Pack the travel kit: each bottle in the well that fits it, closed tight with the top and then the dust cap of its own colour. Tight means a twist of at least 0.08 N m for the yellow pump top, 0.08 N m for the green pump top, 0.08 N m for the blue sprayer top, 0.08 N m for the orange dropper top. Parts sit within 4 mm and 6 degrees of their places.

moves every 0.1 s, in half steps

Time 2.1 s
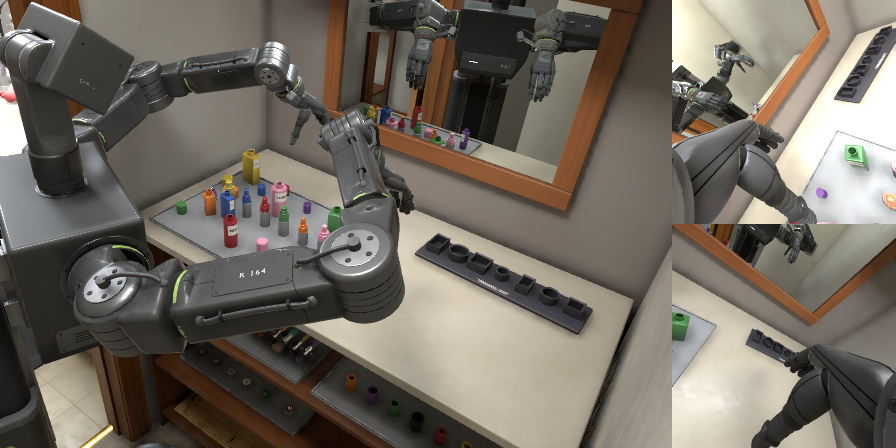C533 R532633471500600500583500556081t513490603i518589604m503589605r489590602l476588586e518599382 L496633545500600500417500444081t513510603i518411604m503410605r489410602l476412586e405611544

R499498497 L499498497
R499494497 L499494497
R499482497e501484503 L499480497e503484499
R499464497e501466503 L499462497e503464499
R498444499e501448503 L499444497e503448499
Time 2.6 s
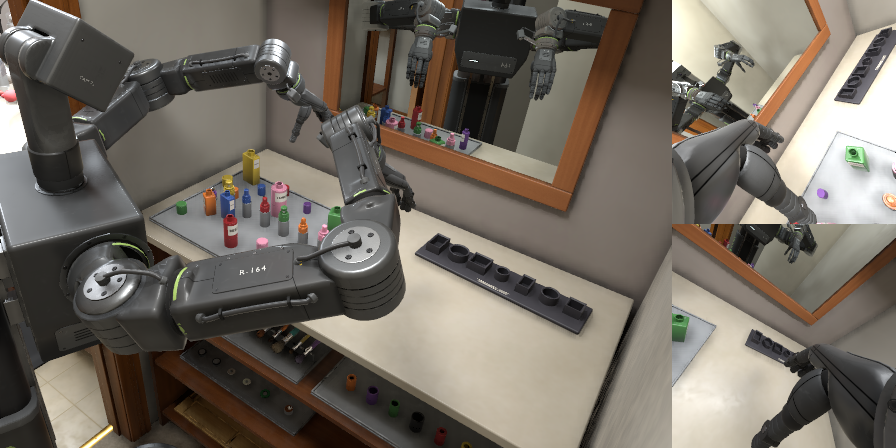C533 R532631471500600500583500556081t513490603i518589604m503589605r489590602l476588586e518597382 L496631545500600500417500444081t513510603i518411604m503410605r489410602l476412586e405608544

R499430497e499440504 L496432499e504438499
R499430497e499440504 L496432499e504440499
R499436497e499442504 L498436499e504442499
R498442499e499444502 L499442497e504444499
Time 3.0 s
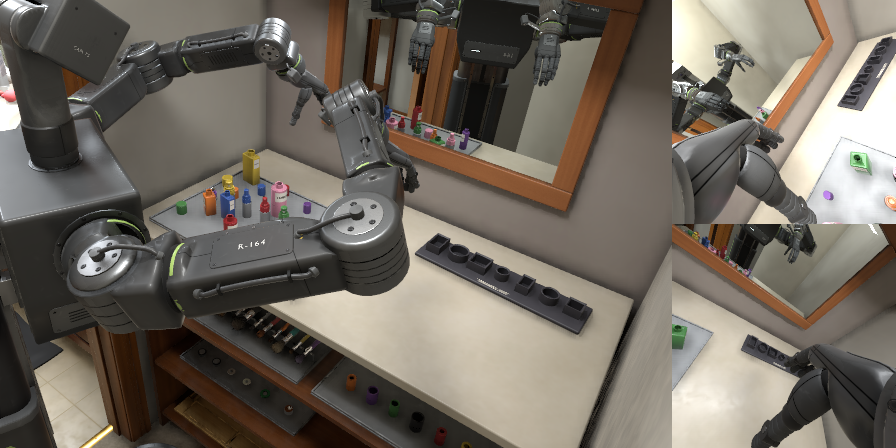C533 R532621471500600500583500556081t513490603i518589604m503589605r489590602l476588586e518587382 L496621545500600500417500444081t513510603i518411604m503410605r489410602l476412586e405599543

R498446499e501446503 L499444497e504446499
R498450499e501448503 L499450497e502448501
R497464497e502458501 L499462497e502458501
hold
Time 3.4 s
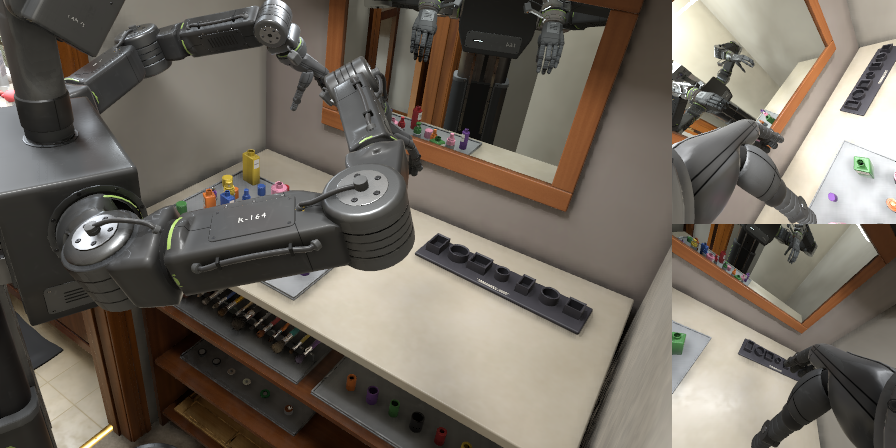C533 R532612471500600500583500556081t513490603i518589604m503589605r489590602l476588586e518578382 L496612545500600500417500444081t513510603i518411604m503410605r489410602l476412586e405590544

hold
hold
L498498499
hold
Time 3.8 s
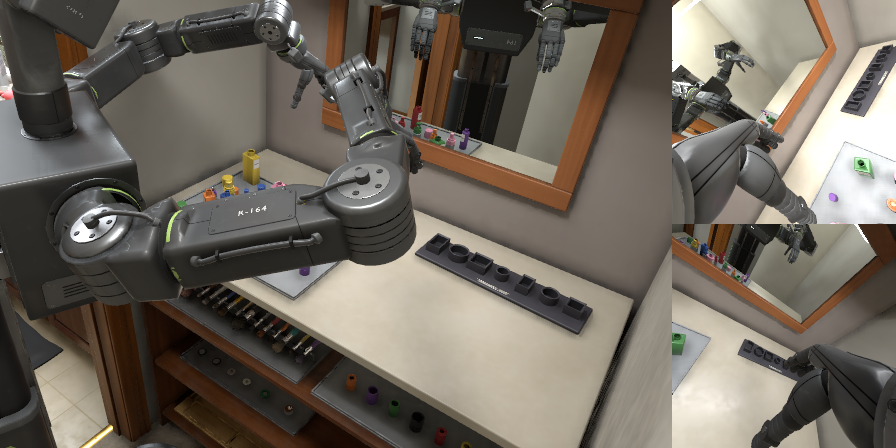C533 R532611471500600500583500556081t513490603i518589604m503589605r489590602l476588586e518577382 L496611545500600500417500444081t513510603i518411604m503410605r489410602l476412586e405589544

hold
R498498499
R498506508497492501500
R497522522492480506500
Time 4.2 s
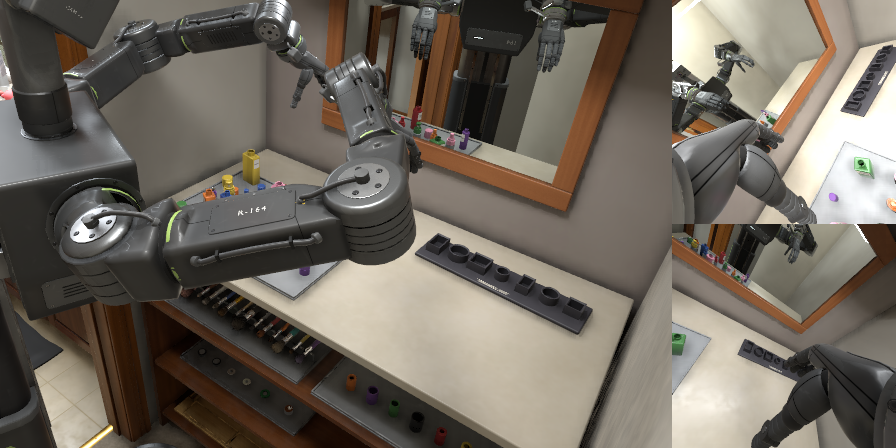C533 R532611471500600500582500557081t513490603i518589604m503589605r489590602l476588586e518577382 L496611545500600500417500444081t513510603i518411604m503410605r489410602l476412586e405589544

R494540540486462510500
R491560560481444515500
R488578576482430517500e503540576
R486592592486418517500e499552590
